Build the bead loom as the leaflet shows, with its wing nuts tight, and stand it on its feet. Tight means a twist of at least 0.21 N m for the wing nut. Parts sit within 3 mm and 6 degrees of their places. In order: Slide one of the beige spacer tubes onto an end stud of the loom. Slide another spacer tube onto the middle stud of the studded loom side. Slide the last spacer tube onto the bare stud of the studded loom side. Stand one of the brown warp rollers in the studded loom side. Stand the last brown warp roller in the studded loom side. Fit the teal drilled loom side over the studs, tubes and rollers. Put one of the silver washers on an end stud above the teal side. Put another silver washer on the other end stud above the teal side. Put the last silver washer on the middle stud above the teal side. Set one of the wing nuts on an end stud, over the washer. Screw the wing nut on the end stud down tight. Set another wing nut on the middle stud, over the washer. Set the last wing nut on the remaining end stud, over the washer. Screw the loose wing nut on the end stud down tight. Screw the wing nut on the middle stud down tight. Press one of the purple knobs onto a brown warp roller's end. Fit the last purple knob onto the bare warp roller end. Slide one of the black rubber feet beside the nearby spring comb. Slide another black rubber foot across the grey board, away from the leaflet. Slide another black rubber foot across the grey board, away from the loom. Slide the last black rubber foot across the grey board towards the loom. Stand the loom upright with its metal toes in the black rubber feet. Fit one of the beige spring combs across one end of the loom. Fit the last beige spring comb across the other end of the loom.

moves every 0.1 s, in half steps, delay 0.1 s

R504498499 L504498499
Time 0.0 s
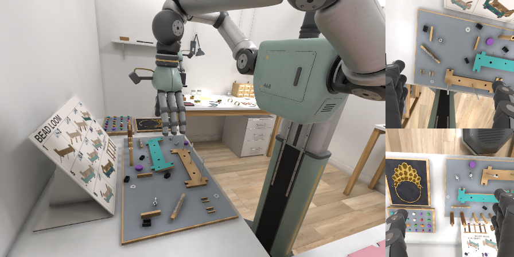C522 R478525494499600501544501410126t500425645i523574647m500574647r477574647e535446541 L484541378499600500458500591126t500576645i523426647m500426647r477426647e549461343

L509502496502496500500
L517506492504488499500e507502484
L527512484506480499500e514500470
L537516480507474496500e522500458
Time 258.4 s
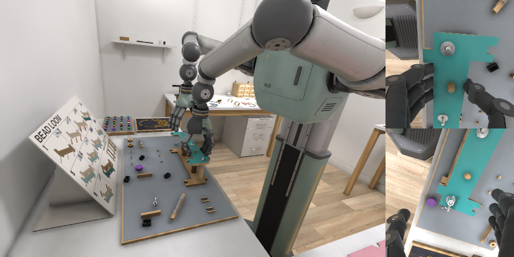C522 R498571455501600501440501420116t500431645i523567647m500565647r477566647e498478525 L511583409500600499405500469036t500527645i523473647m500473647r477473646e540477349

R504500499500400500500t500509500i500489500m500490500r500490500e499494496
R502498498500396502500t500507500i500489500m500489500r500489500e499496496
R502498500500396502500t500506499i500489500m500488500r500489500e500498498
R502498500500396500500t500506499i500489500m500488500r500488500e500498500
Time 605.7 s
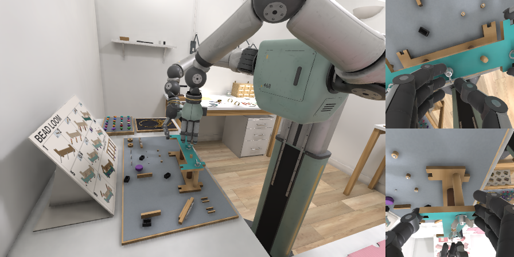C522 R490583447520581446593500536075t500451645i523543647m500544647r477546646e513496546 L504572416499600500500500600012t500516645i523486647m500486647r477486646e542464360

L509498467500432500500
L514500460500432500500
L516500451500432500500
L517500447500432500500
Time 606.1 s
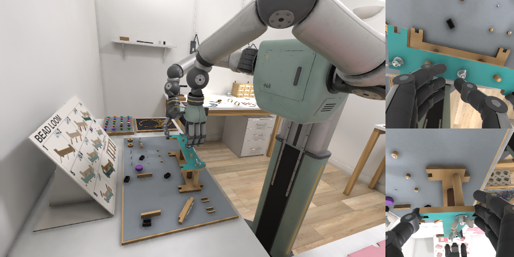C522 R490583447521581446593500536075t500451645i523543647m500544647r477546646e513496546 L506572408499600500451499587012t500516645i523486647m500486647r477486646e543468350

L518502443500432500500
L518502441500432500500e518510449
L516500443500432500500
L515498448500430500500
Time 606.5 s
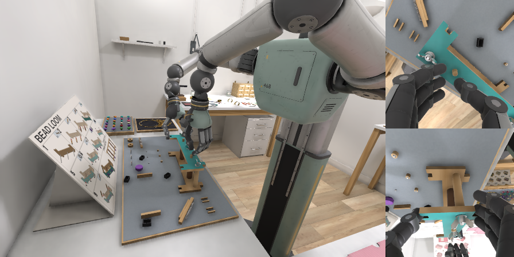C522 R490583447521581446593500536075t500451645i523543647m500544647r477546646e513496546 L510573396499600500414499551012t500516645i523486647m500486647r477486646e547470338

L515498456500430500500
L511498467500432500500
L509498477500432498500e507498486
L507498486500446498500e504482501
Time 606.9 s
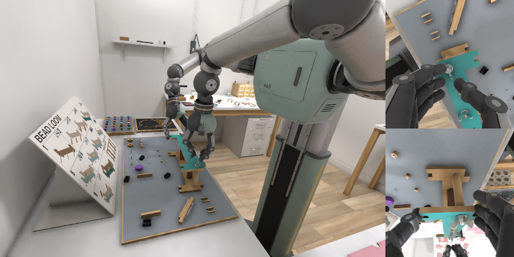C522 R490583447520581446593500536075t500451645i523543647m500544647r477546646e513496546 L512573388500600500400500502012t500516645i523486647m500486647r477486646e550472331

L505498493500474500500
hold
L502498500
hold
hold
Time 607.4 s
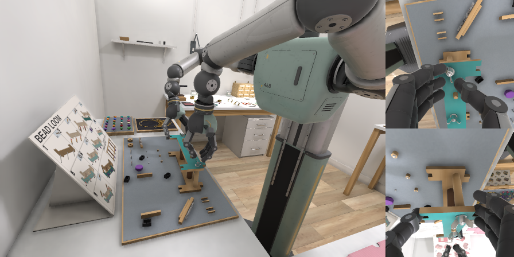C522 R490583447521581446593500536075t500451645i523543647m500544647r477546646e513495546 L512573387500600500400500490012t500516645i523486647m500486647r477486646e551470331

hold
L503508497
L503516497
L502522498
L502524498
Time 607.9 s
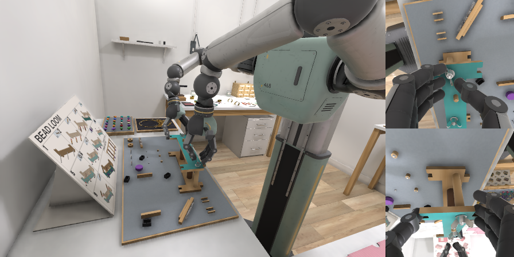C522 R490583447521581446593500536075t500451645i523543647m500544647r477546646e513495546 L512576387500600500400500491012t500516645i523486647m500486647r477486646e550472331

L502520498
L502512498498502500500
L504506499498514500500
L504502499500526500500
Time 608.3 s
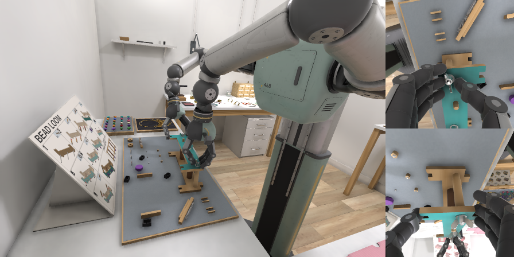C522 R490583447521581446593500536075t500451645i523543647m500544647r477546646e513495546 L512579387500600499400500495012t500516645i523486647m500486647r477486646e549474332

L502500500500532500500
L502498500500530502500
L502498500500520502500
hold
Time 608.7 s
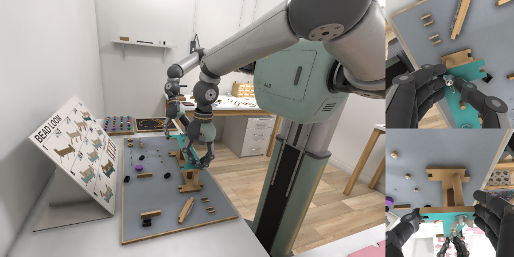C522 R490583447521581446593500536075t500451645i523543647m500544647r477546646e513495546 L512579387499600499401499514012t500516645i523486647m500486647r477486646e549473332

hold
L502498500500508500500t500498500i500502500m500502500r500501500
L502498500500516500500t500497499m500502499
L503500497500518500500t500494498i500503499m500504499r500503499
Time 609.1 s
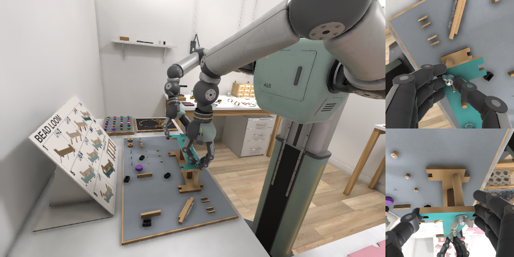C522 R490583447521581446593500536075t500451645i523543647m500544647r477546646e513495546 L512579387499600499402499520011t500515645i523487647m500486647r477487646e549473332

L503500497500518500500t500499500i500501500m500501500r500499500
L504500499500512500500m500501500r500501500
Rt500502500 L504502499
hold
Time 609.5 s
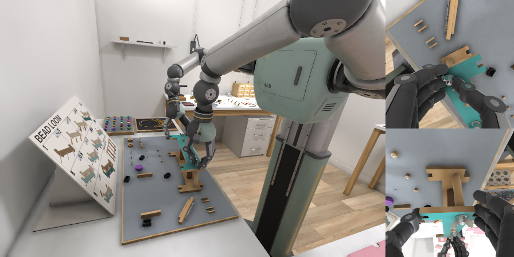C522 R490583447521581446593500536075t500451645i523543647m500544647r477546646e513495546 L512579387499600499405500530009t500514645i523488647m500487647r477488646e549472332

hold
L502500500500516500500e499492506
Ri500501500 L502500500500530500500
L502500502500524500500
hold
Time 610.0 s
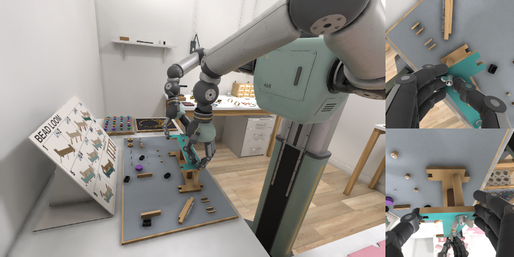C522 R490583447521581446593500536075t500451645i523544647m500544647r477546646e513496546 L512579387499600499409500542009t500514645i523488647m500487647r477488646e549471333

hold
L504498499500518500500
L504498499500532500500
L502500500500524500500
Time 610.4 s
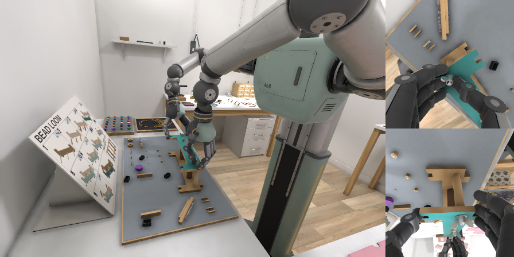C522 R490583447521581446593500536075t500451645i523544647m500544647r477546646e513496546 L512579387500600499414500551009t500514645i523488647m500487647r477488646e549470334

L502500500
hold
hold
L504500499500516500500
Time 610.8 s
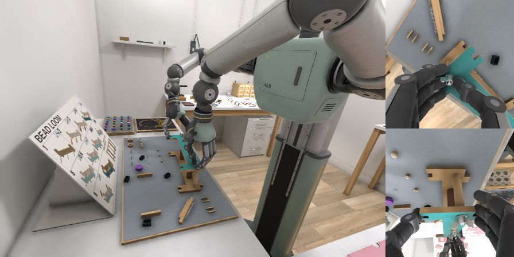C522 R490583447521581446593500536075t500451645i523544647m500544647r477546646e513496546 L512579387500600499417500556009t500514645i523488647m500487647r477488646e549470334

L504500499500528500500
Ri500499500 L504500499500522500500
Lm500501500
hold
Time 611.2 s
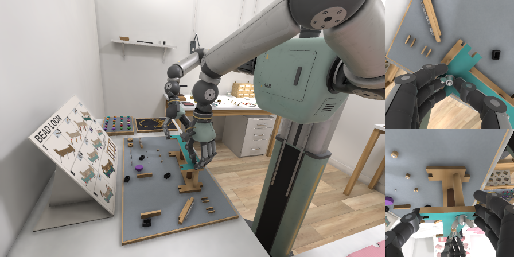C522 R490583447521581446593500536075t500451645i523543647m500544647r477546646e513496546 L512579387500600499425500566011t500515645i523488647m500486647r477488646e549469334

hold
hold
hold
Lt500501499i500498500m500500499r500498500
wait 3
L502498500500494502500
L502496500500472502500t500499500
L504494499500456500500
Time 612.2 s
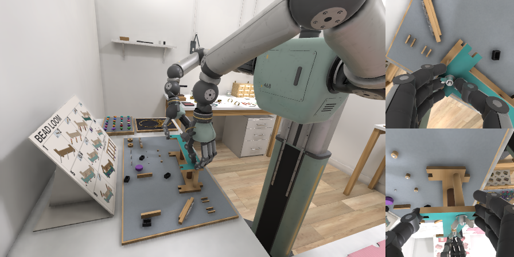C522 R490583447521581446593500536075t500451645i523543647m500544647r477546646e513496546 L512579387499600500423500564013t500516645i523486647m500486646r477486646e549469334

L504492499500450500500
L502486500500454500500
L502478500500466500500e504492499
L502474500500470500500e504488501
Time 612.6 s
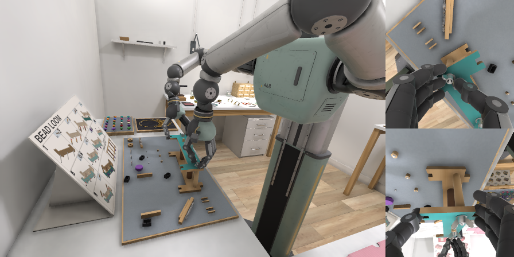C522 R490583447521581446593500536075t500451645i523543647m500544647r477546646e513496546 L512577387500600500405500530012t500516645i523486647m500486646r477486646e550470332

L504474499500466500500e503492497
L503480503500458500500e502500498
L500490508500448500500e497508503
L498498517500444500500e488514511
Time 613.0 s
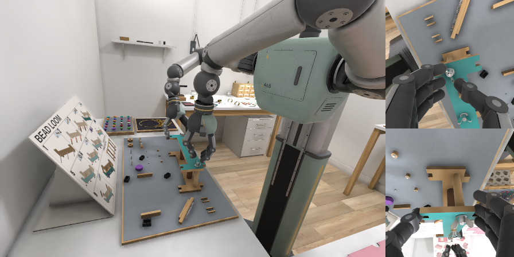C522 R490583447521581446593500536075t500451645i523543647m500544647r477546646e513496546 L512573388500600499400500502012t500516645i523486647m500486646r477486646e550470332

L494500530500442500500e482516520
L490500539500440500500e478518529
L490500547500440500500e476506542
L489498554500440500500e477494552
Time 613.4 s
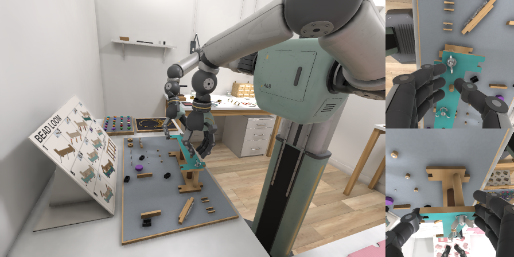C522 R490583447521581446593500536075t500451645i523543647m500544647r477546646e513496546 L510573395500600500409500458012t500516645i523486647m500486646r477486646e546472338

L488498556500442502500e477500552
L488500556500440502500e478512550
L489500552500440500500e483502553
L490500549500440500500e484500550
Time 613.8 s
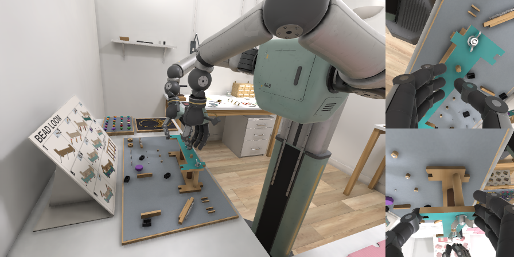C522 R490583447521581446593500536075t500451645i523543647m500544647r477546646e513496546 L507573407500600499436500423012t500516645i523486647m500486646r477486646e542472349

L491498543500442502500e484510540
L495500534500440500500e488516529
L496500521500440500500e493502526
L499500513500452502500e498494517
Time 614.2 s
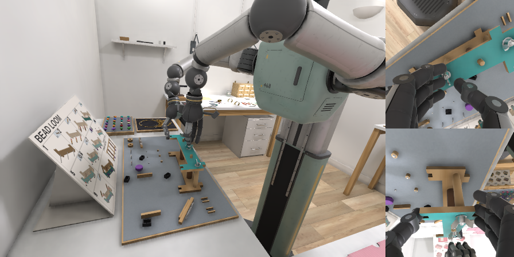C522 R490583447521581446593500536075t500451645i523543647m500544647r477546646e513496546 L505573415501600499471499404012t500516645i523486647m500486646r477486646e540474355

L501498504500476502500e499496506
hold
hold
hold
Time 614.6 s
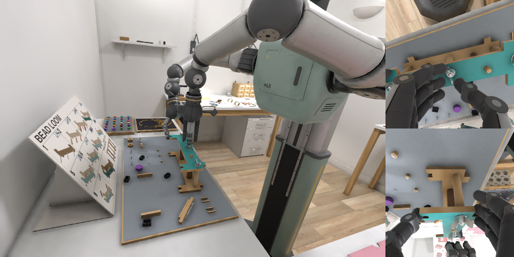C522 R490583447521581446593500536075t500451645i523543647m500544647r477546646e513496546 L504573417500600499493499400012t500516645i523486647m500486646r477486646e539473357

Ri500501500
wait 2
L504508499
L506516499
L503520497
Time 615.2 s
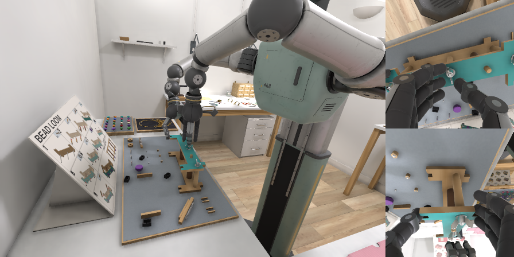C522 R490583447521581446593500536075t500451645i523544647m500544647r477546646e513496546 L504574417500600499492499400012t500516645i523486647m500486646r477486646e539473357

L502522498
L504520499
L504514499500502500500
L502506500500516500500
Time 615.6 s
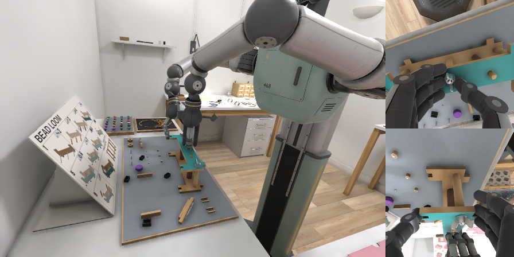C522 R490583447521581446593500536075t500451645i523544647m500544647r477546646e513496546 L504579416500600499492499400012t500516645i523486647m500486646r477486646e538476357

L502500500500530500500
L502496500500536500500
L502498500500534500500
L502498500500522500500
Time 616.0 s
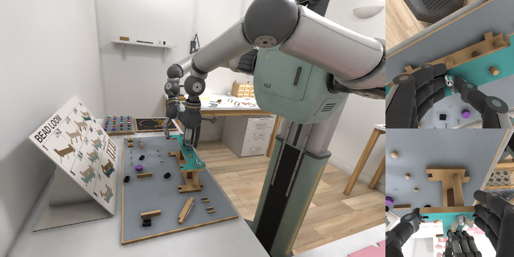C522 R490583447521581446593500536075t500451645i523544647m500544647r477546646e513496546 L504579416501600499471499404012t500515645i523486647m500486646r477486646e539475359

hold
hold
hold
L503498497502508500500m500499500
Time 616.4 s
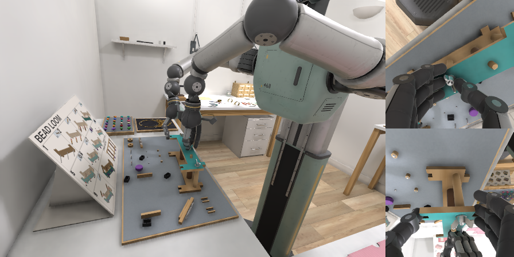C522 R490583447521581446593500536075t500451645i523544647m500544647r477546646e513496546 L504579416501600499465499406012t500516645i523486647m500486646r477486646e539475359

L503498497502516500500t500496499i500502500m500501500r500501500
L502498498500518502500t500499500
L502498500500518502500t500498500m500501500e500490510
L502498500500512500500t500494498i500504499m500504499r500504499
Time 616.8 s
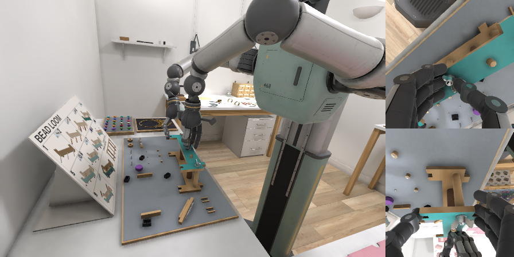C522 R490583447521581446593500536075t500451645i523544647m500544647r477546646e513495546 L504579416500600500455500411010t500514644i523488647m500486646r477487646e539473359

Lt500501500i500501500m500499500r500499500
L504500499t500497499i500502499m500502500r500501500
Lt500494498i500503499m500503499r500502499
L502502500500502500500m500504499r500504499
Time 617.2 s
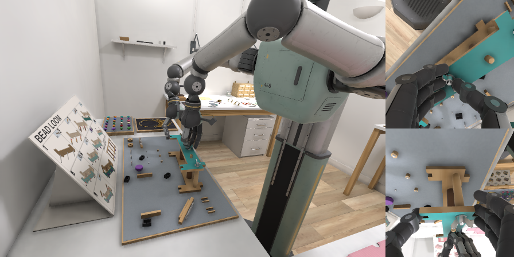C522 R490583447521581446593500536075t500451645i523544647m500544647r477546646e513495546 L504579416500600500452500412009t500513644i523489646m500486646r477488646e539473359

L502502502500516500500t500502502i500498501m500500501r500500501
L502504502500530500500t500502502i500498501m500501501r500499501
Rt500504501i500499500 L502504502500538500500t500499500i500499500m500503499r500500501
L502502502500536500500r500501499
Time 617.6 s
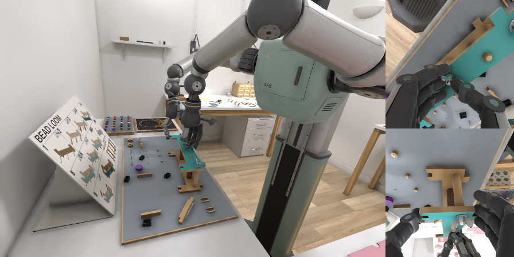C522 R490583447521581446593500536075t500451645i523544647m500544647r477546646e513495546 L504579416500600499443500418007t500511644i523490646m500487647r477489646e539472359

Rt500503500 L502502502500522500500t500498499
Ri500495500m500494500r500492500 L504502499500510500500t500499500i500501500m500501500
Lt500500501r500499501
Lr500499501
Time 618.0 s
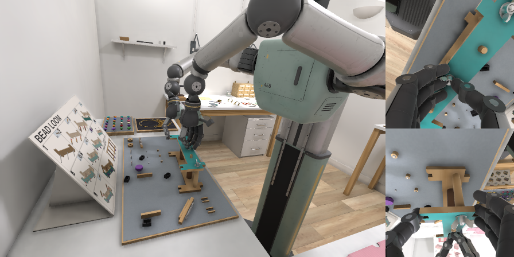C522 R490583447521581446593500536074t500451645i523543647m500543647r477546646e513495546 L504579416500600499430500429006t500511644i523490646m500488646r477490645e540471360

Rt500502500m500497500 L502502502
Rr500494500
Rt500502501
Rt500501501m500498500 L504502499500508500500t500501500
L504502499500522500500
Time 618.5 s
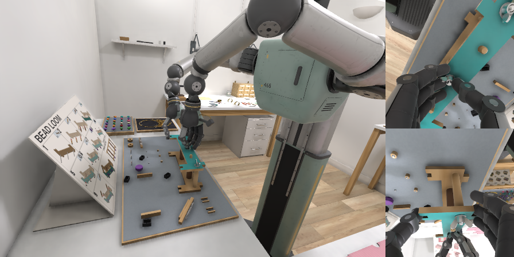C522 R491583447521581446593500536073t500450645i523539647m500541647r477544647e513495546 L504579416500600499429500430007t500512645i523491646m500488646r477489646e539471360

L504500501500528500500
Rt500502500r500495500 L504500501500518500500i500497501m500501500r500499500
Ri500501500
L502500500
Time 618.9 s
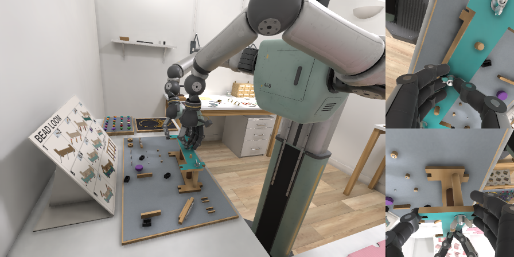C522 R491583447521581446593500536074t500449645i523539647m500541647r477544647e513495546 L504579416500600499421499439009t500514645i523490646m500487646r477489646e540470361

Li500499500
L502500500500508500500t500498500
L504500499500520500500
L504500499500526500500r500501500
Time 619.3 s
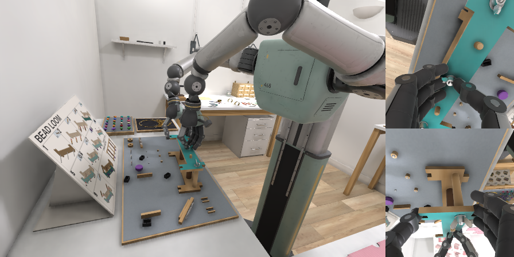C522 R490583447521581446593500536074t500449645i523540647m500541647r477544647e513495546 L504579416500600499417499444009t500513645i523489646m500487647r477488646e540469361

hold
Ri500505500m500503500r500500499
Rr500501500 Lt500499500
Lr500499500
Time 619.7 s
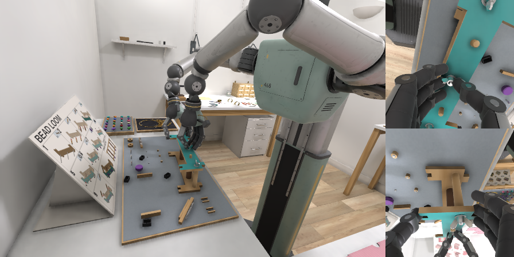C522 R490583447521581446593500536076t500450645i523543647m500543647r477546646e513495546 L504579416500600499414499449010t500513645i523489646m500486647r477489646e540469361

Rr500499500
Rt500502500r500498500
Rt500500501i500502500m500502500r500501500 Lt500500499i500499500m500501499r500499500
Rt500495500i500507500m500508500r500506500 Lt500501500i500498500m500500499r500498500
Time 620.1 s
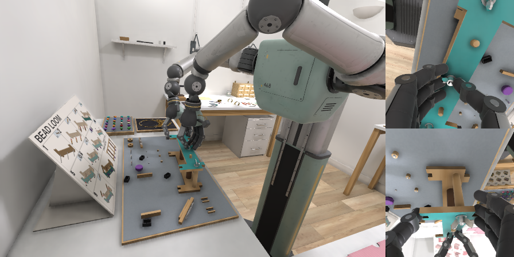C522 R490583447520581446593500536076t500450645i523544647m500544647r477546646e513495546 L504579416500600499414499449009t500514645i523489646m500487647r477488646e540469361

Rt500492500i500512500m500512500r500510500 Lt500503500i500497500m500499500r500497500
Rt500492500i500511500m500511500r500510500 Li500497500m500498500
L502500500
Lm500499500
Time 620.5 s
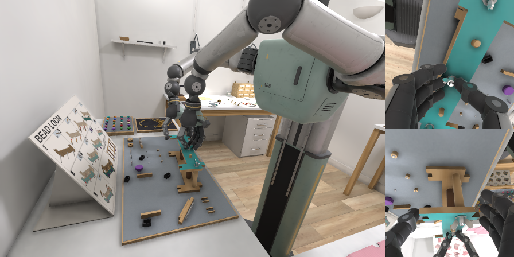C522 R490583447521581446593500536094t500444645i523555647m500555647r477555647e513495546 L504579416500600499414500449013t500516645i523486646m500485646r477486646e540469361

hold
hold
hold
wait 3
L502498500500482500500
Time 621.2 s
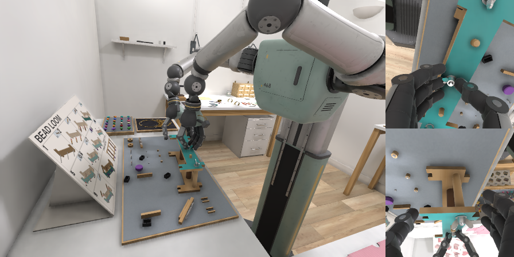C522 R490583447521581446593501536097t500442645i523557647m500557647r477557646e513495546 L504579416500600499414500450014t500517645i523485647m500485646r477485646e540469361

L502496500500460500500e500508498
L504494499500450500500e499508494
L504488499500448500500e498508492
R500494508 L504482499500460502500
